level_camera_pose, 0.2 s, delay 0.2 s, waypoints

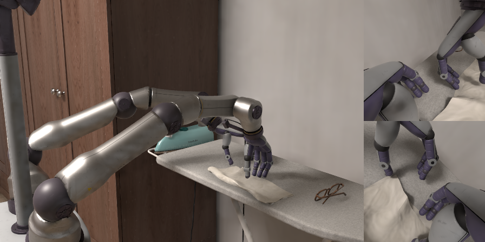R 237 585 1470, -14 98 -17, 61 22 76, 45, tips 17 21 137, 25 82 139, 6 83 138, -15 83 134. L 213 574 1586, 21 91 -37, -97 23 3, 59, tips 11 -12 136, 26 -87 138, 5 -87 138, -15 -88 134. Camera 1488, 0 26 97, 100 1 0
R559646618486598483561522576045t500500500i500500500m500500500r500500500 L553644646521591463403523503059t500500500i500500500m500500500r500500500

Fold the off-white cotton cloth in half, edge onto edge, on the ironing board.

R559648617485597482561524576046i500500499m500501501r500499500 L555644646520591463403523504056t506497501m500501500
